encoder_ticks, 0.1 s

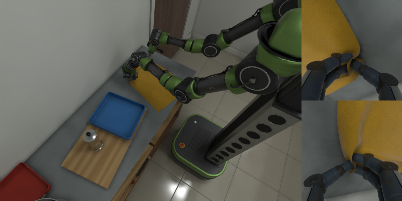R joints -12 30 60 -25 -78 -85, 678 -99 30, 13 31 -94, -27 93 26, 0, tips 0 -5 141, 12 8 145, -12 6 144. L joints -12 26 65 -25 -62 -119, 681 114 31, 6 -17 -98, 78 63 -6, 0, tips 0 5 142, 12 -7 144, -12 -9 145. Torso joints 629. Base. Camera 184 694 978, 26 -45 -85, -84 -55 4
1908,2385,2725,1765,1157,1080,0,0,-5,141,12,8,145,-12,6,144,1912,2342,2786,1758,1345,698,0,0,5,142,12,-7,144,-12,-9,145,629,0,0,2048

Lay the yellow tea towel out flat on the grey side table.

1898,2400,2699,1760,1173,1099,0,0,10,133,12,-7,137,-12,-7,137,1920,2339,2788,1762,1348,691,0,0,-12,132,12,8,137,-12,9,137,629,0,0,2048
